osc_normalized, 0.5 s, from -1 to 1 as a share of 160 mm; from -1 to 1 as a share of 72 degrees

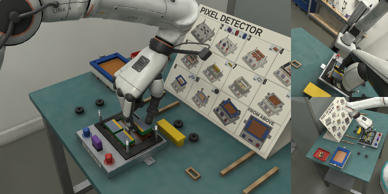R 537 -101 71, -1 0 -100, -97 23 1, 13, tips 22 44 176, 22 91 178, 9 64 89, -14 61 80, -31 59 72. Base. Camera 68 -517 611, 61 52 -59, 64 -77 -2

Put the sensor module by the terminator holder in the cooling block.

[0.006, 0.006, -0.021, 0.004, -0.004, 0.011, 1.00, 0.000, 0.000, 0.000, -0.001, -0.013, -0.005, 0.000, 0.000, 0.000, 0.000, 0.000, 0.000, 0.000, 0.000, 0.000, 0.000, 0.000, 0.000]
